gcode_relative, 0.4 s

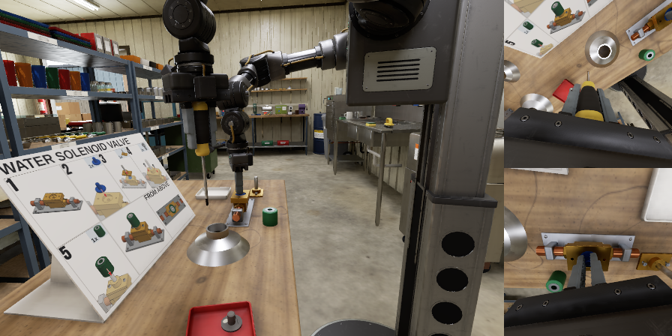R 438 13 77, 0 0 -100, 47 -88 0, 11. L 390 312 271, -2 0 -100, -59 -81 1, 29. Camera 138 759 336, 31 -92 -23, -95 -32 -3

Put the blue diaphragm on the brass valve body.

T1 G91 G1 X0.5 Y0.6 Z0.1 A0.0 B0.0 C0.0 S37.5
T2 G91 G1 X0.0 Y0.0 Z0.0 A0.0 B0.0 C0.0 S0.2
